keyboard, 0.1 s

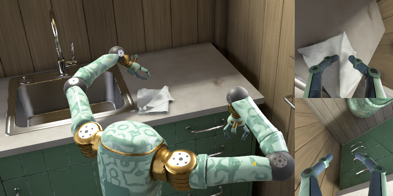R 236 862 1123, 3 99 10, -96 0 27, 36, tips 0 -24 97, 0 23 97. L -63 855 1573, 66 74 12, 70 -56 -45, 15, tips 0 13 97, 0 -13 97. Camera 1856, -4 52 85, 100 7 0

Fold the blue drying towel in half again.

L> d7 f2 s4 i2 e3 j2
